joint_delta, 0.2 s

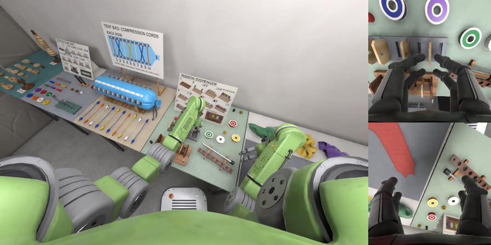R joints 40 -37 63 92 108 162 -22, 304 -386 167, 0 0 -100, 0 100 0, 126, tips 18 -74 147, 18 74 147, -18 74 147, -18 -74 147. L joints -31 18 27 57 134 128 -127, 514 -58 101, -1 1 -100, -37 -93 -1, 16, tips 18 16 147, 18 -16 147, -18 -16 147, -18 15 146. Torso joints 813. Base. Head 0 57. Camera 103 -2 826, 54 0 -84, 0 -100 0

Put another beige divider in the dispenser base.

R500499501500500500499500 L501519467489532450530501t500500500i500501500m500501500r500499500 B500500500 E499500
